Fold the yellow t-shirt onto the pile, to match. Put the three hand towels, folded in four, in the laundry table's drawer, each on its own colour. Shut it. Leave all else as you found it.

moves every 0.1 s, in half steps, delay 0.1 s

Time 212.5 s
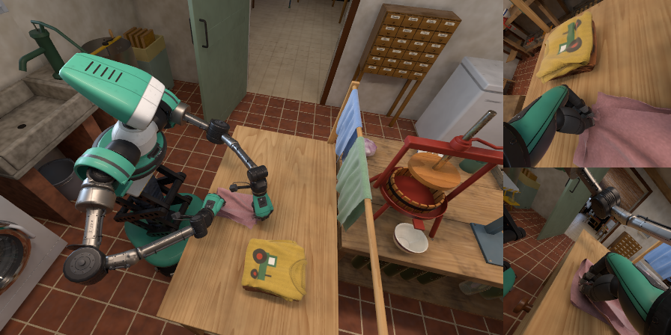C550 R469725383508593536519463591000t515539625i521553626m504552626r487552622l471553610e391680303 L516725373492598520463478590000t514463625i521449626m504449625r487447622l472446610e469682456

R497498490485500504500t500484500i500516499m501512499 L504500492489500496500t501514500i500483499m500486500r501490499l501487499e504504515
R497498487484500502500t500491500i500509499m500509499r500508500l501506499 L504500489489500496500t500509500i500490499m500492500r500492500l501494499e504502512
R496498483483500504500t500497500 L506500485489498496500t500502500i500497500
R495500478481500505500l501501500 L508502481489500496500
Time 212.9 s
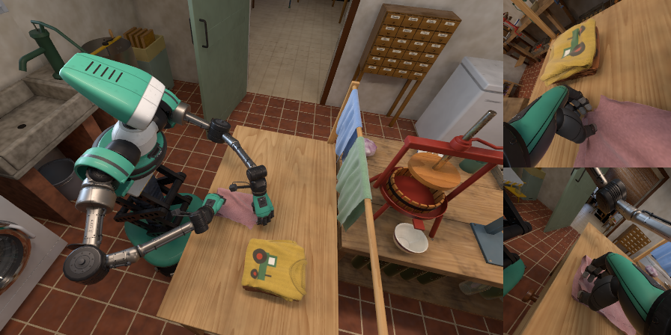C550 R469725381506597525520474595028t515525624i521568625m504567625r487567622l472570609e393678303 L517726370495599513462486592029t515475624i521431625m504433625r488433622l472430609e470683459

R493498472481500505500 L511500478488500494500
R493498469480500503500 L511500476488500494500
R493500472480500503500 L508500478488500494500e501496502
R494498477483502504500e502486499 L505498483488500494500e505494509
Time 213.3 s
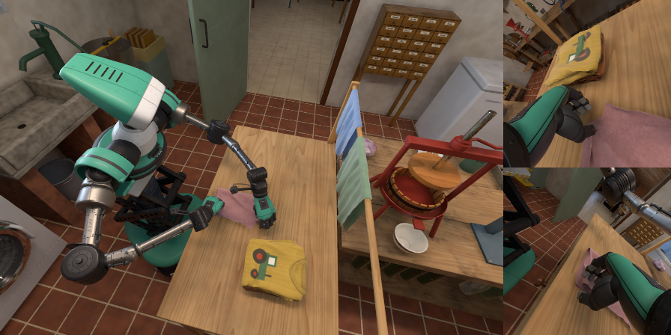C550 R467726374503599511520488597029t515525624i521569625m504568625r487568622l473571610e392676302 L520726365498600505462495592028t515475624i521431626m504432625r487431622l472430609e470685458

R495488484487506503500 L505488496492496496500
R497474490491512502500 L501472502496494498500
R497456493494516502500 L499456508500492500500
R498444491496516501500 L499444511500492500500
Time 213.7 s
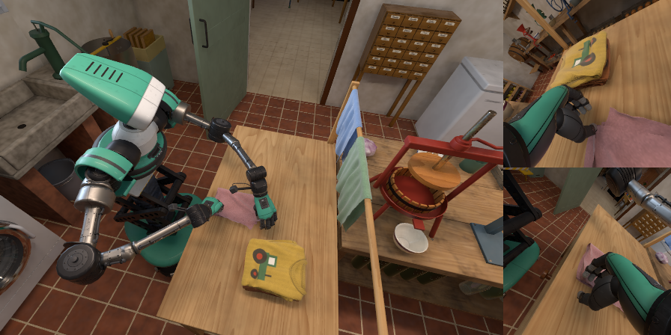C550 R466722371501600503526497596029t515525624i521569625m504569625r487569622l473571610e392674302 L520723364501600500459500591028t515475624i521431626m504432625r487431622l472430609e471683460

R499440493496516501500 L500440513500492500500
R499444496496518501500 L502442516500490500500
R502450496500524500500 L499448521499486498500
R507456492503528495500 L497454528496482495500
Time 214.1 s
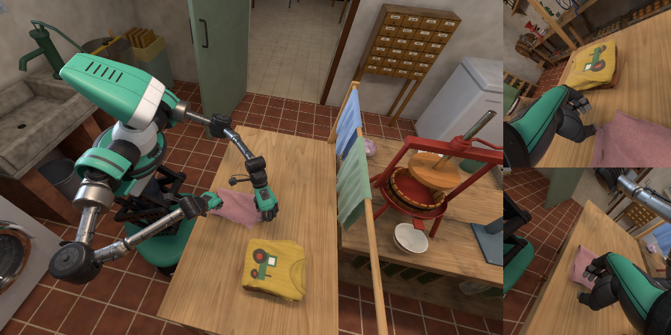C550 R466711369501600500538500592029t515525624i521569625m504569625r487568622l473571610e389671301 L521711367501600500453500588028t515475624i521431626m504432625r487431622l472430609e472679462

R513460490507532492500 L496460539493480495500
R518460488507534492500 L496462549492480493500
R528460488507534492500 L495462558494478492500
R533460487505532493500 L494462563495478494500
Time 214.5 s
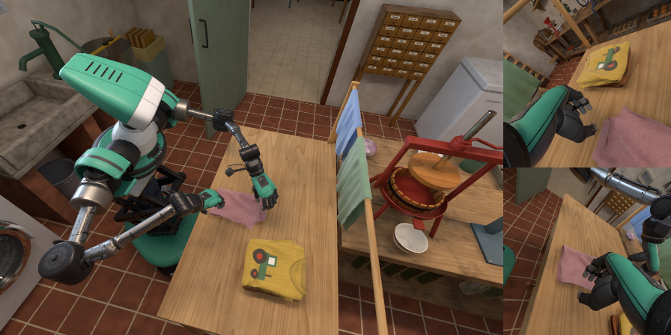C550 R469702367506600503558494581029t515525624i521569625m504569625r487569622l473571610e385669301 L520703375506600496441507581028t515475624i521431626m504432625r487431622l472430609e474678473

R537462486507532492500 L495462571493480495500
R539464484507532492500 L496464575493480495500
R540466486507534492500 L494466576495478494500
R540466486505534493500 L493466575495478494500
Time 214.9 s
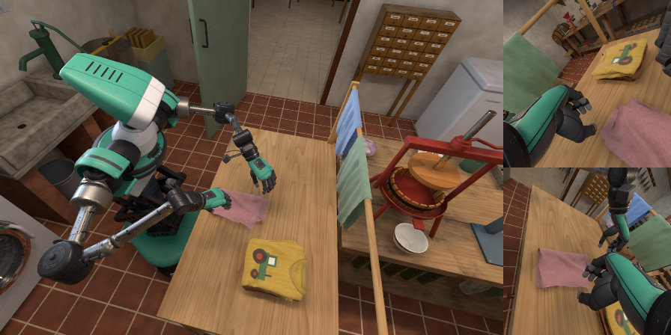C550 R476696365511599506573488567029t515525624i521569625m504569625r487569622l473571610e385668301 L519696388511599492431513572028t515475624i521431626m504432625r487431622l472430609e475678487

R540468486505534493500 L493470572495480494500
R540472489505534491500e514492502 L492474567495480497500
R535476490505532491500e512488503 L493478562495480497500
R531478491505532491500 L492480555495478494500
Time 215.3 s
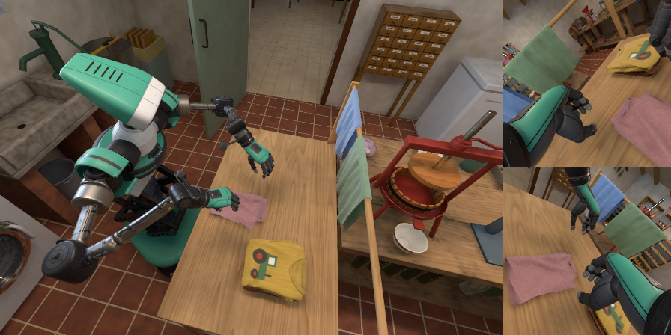C550 R486689362519598506587481544029t515525624i521569625m504569625r487569622l473571610e388667301 L518689404517598490421520558028t515475624i521431626m504432625r487431622l472430609e473678500

R524480491507534492500 L497482544495478494500
R516486495505532493500 L496486534495480494500
R510492497503520495500 L498492517498488497500
hold
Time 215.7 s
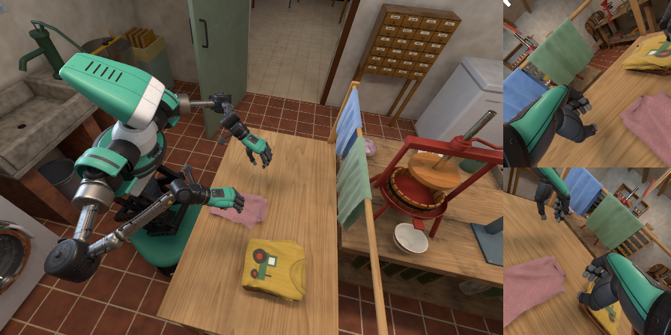C550 R491685360525597505594475523029t515525624i521569625m504569625r487569622l473571610e390665302 L517686413523597488415526545028t515475624i521431626m504432625r487431622l472430609e470678507

hold
hold
L498498501
hold
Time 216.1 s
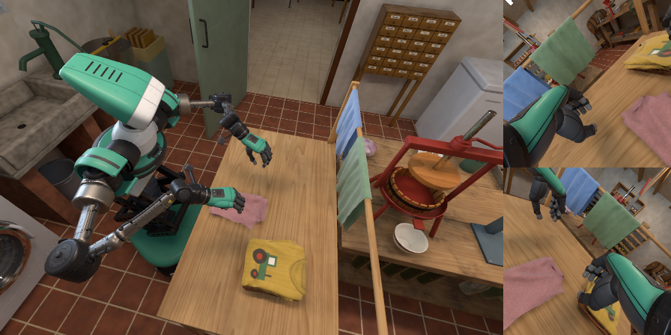C550 R491685360525597505594474522029t515525624i521569625m504569625r487569622l473571610e390665302 L517686413523597489414526545028t515475624i521431626m504432625r487431622l472430609e470678507

hold
L500500500
hold
R498500501
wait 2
B501499500
B507498500
B515497500
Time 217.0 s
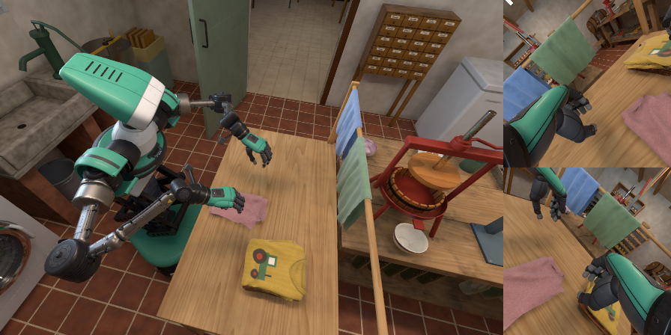C550 R491685360525597505594474522029t515525624i521569625m504569625r487569622l473571610e390665301 L517686413523597489414526545028t515475624i521431626m504432625r487431622l472430609e470678507

B522496500
B528494500
B533493500
B536492500
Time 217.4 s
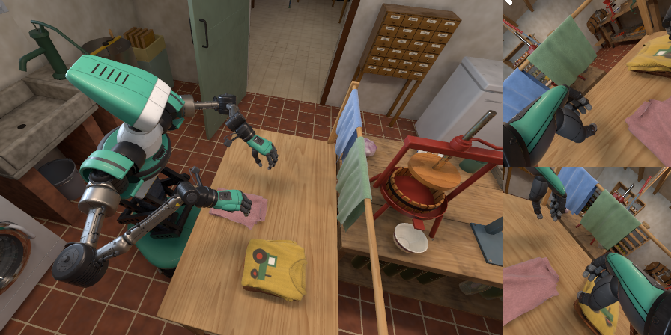C550 R499685357525597505594474522029t515525624i521569625m504569625r487569622l473571610e398665298 L525686409523597489414526545028t515475624i521431626m504432625r487431622l472430609e478678504

B536493500
R500500500 B535493500
B531493499
B527494500
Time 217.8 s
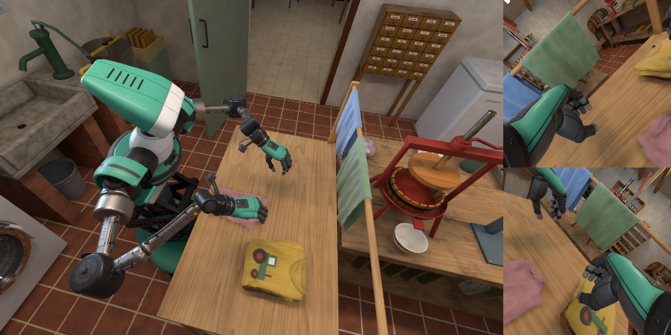C550 R513685350525597506594474522029t515525624i521569625m504569625r487569622l473571610e411665292 L539686403523597489414526545028t515475624i521431626m504432625r487431622l472430609e492678498

B520496500
B513497500
hold
hold
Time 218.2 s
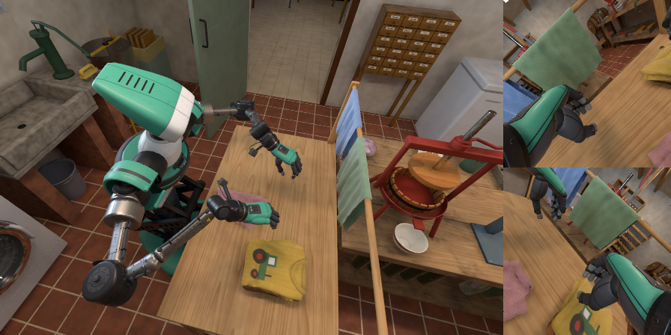C550 R521686346525597506594474522029t515525624i521569625m504569625r487569622l473571610e419665288 L547686399523597489414525545028t515475624i521431626m504432625r487431622l472430609e500678494

hold
hold
hold
hold
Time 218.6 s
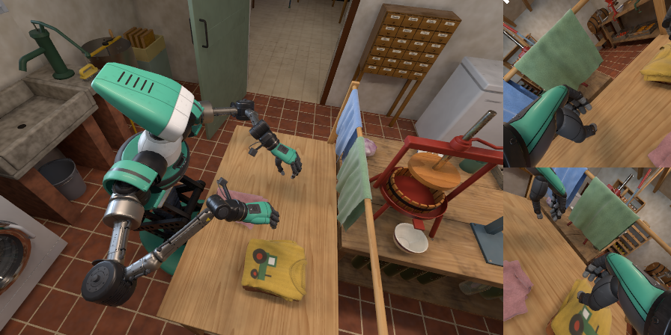C550 R520685347526597505594474522029t515525624i521569625m504569625r487569622l473571610e419665288 L546685399523597489414526545028t515475624i521431626m504432625r487431622l472430609e500678494

hold
hold
R512478506501504494500t500496500i500504500m500504500r500505500l500505500 L507478505498498497500t500503500i500497500m500497500r500497500l500496500
R527456509503510490500t500490500i500510500m500510500r500510500l500510500 L516456508494496492500t500509500i500492500m500491500r500491500l501491500
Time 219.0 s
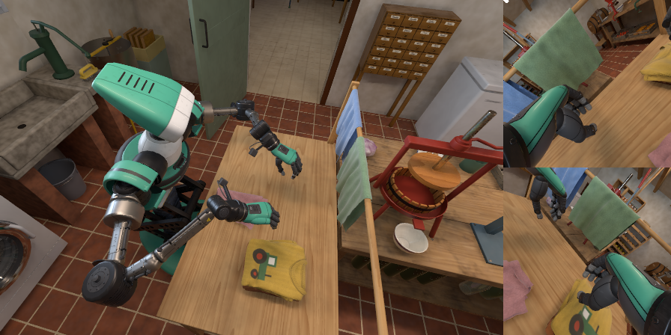C550 R521685346525597505594474522029t515525624i521569625m504569625r487569622l473571610e420665288 L547686399523597489414526545028t515475624i521431626m504432625r487431622l472430609e500678494

R540438514504512489500t500490500i500510500m500510500r500510500l500510500 L523436513494494489500t500511500i500490500m500489500r500489500l501491500
R547428517504514489500 L527426514494494489500m500492500l500493500
R552418520503514488500 L530416515494494489500t500504500l500496500
R556412519503512488500 L531412516493494491500
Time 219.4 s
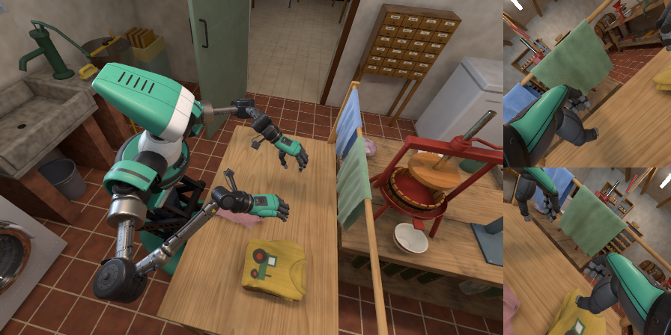C550 R528674349532594505593467514048t515515624i521579625m504579625r487579622l473581610e428663290 L551674401529595486415533541048t515484624i521422626m504421626r487421622l473420609e500674494

R559408519503512488500e566464532 L532408518491494489500e503460495
R562406520503512488500e567456539 L535404518493494488500
R563408518502514486500 L537406517494494489500
R565412517502514486500 L538412513494494489500
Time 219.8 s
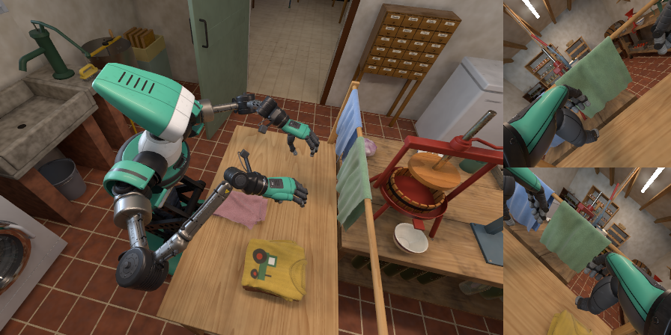C550 R541656353540591504591460505050t515515624i521579625m504579625r487579622l473581610e442656296 L558655404537591483416541535050t515486624i521421626m504421626r487420622l473418609e501667492

R564420513503512488500 L542422510493494488500
R563428511503512488500 L541430506493494488500
R559442507502512486500 L539444504493494488500
R555456502502512486500 L538456500494496489500
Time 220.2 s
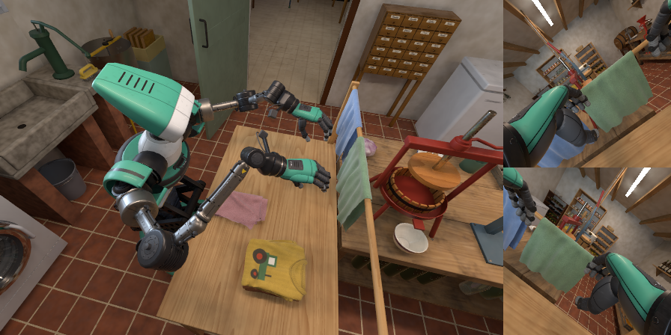C550 R553641355547588502588453498050t515514624i521579625m504579625r487579622l473581610e453650306 L566641406543588481417547531050t515486624i521421626m504421626r487420622l473418609e502660488

R557472495501508492500 L542468495
R561480493e527484534 L547476488498498497500
R561484490e529486536 L556482486
R562484488e527486540 L560482485
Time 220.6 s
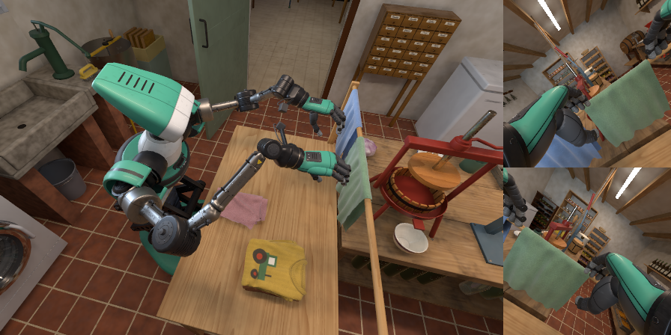C550 R566632355552585500585448491050t515514624i521579625m504579625r487579622l473581610e460646314 L576632405548585479419552527050t515486624i521421626m504421626r487420622l473418609e503657482

R562488488 L563486486
R565486489 L564486484
R562490488 L564492484
R562488488 L564490484
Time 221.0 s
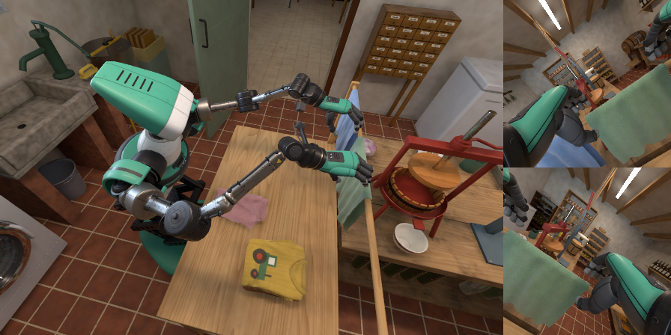C550 R578629353552585500585448491050t515514624i521579625m504579625r487579622l473581610e466643324 L587628403548585479419552526050t515486624i521421626m504421626r487420622l473418609e503651473

R557488491 L558490487
R549488491 L551490490
R541486493 L542490492
R531492493 L531492493
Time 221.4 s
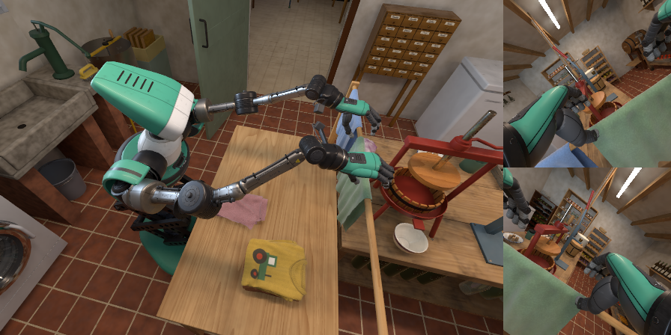C550 R591627351552585500585448491050t515514624i521579625m504579625r487579622l473581610e472640339 L601627400548585479419552527050t515486624i521421626m504421626r487420622l473418609e501644459

R516500498 L516496495
hold
Re501506502
hold
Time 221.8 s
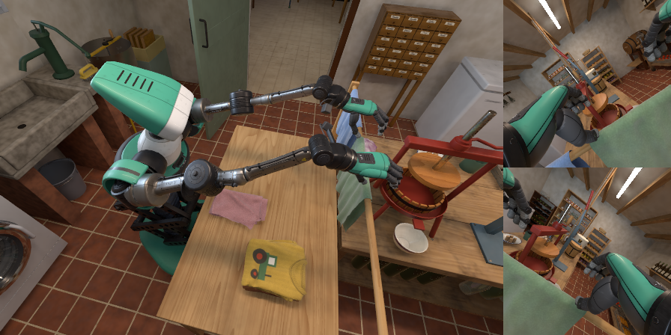C550 R595626350552585500585448491050t515514624i521579625m504579625r487579622l473581610e474636352 L605626399548585479419553526050t515486624i521421626m504421626r487420622l473418609e496638450

hold
hold
hold
R498496501 L498496501
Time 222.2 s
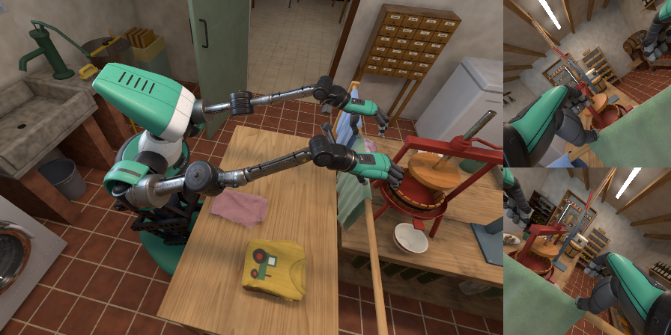C550 R596626350553585500585447491050t515514624i521579625m504579625r487579622l473581610e474636352 L606626399549585479419553526050t515486624i521421626m504421626r487420622l473418609e496639450

hold
L498498501
Re501502494
Re498502494
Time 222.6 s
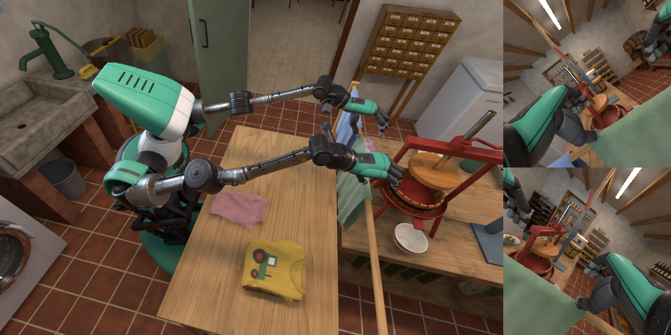C550 R595626350553585500584447491050t515514624i521579625m504579625r487579622l473581610e474636354 L605626399549585479419553526050t515486624i521421626m504421626r487420622l473418609e496638450

L500498500
R499502498 L500500500
R501508502 L502508499
R503514500 L503516500
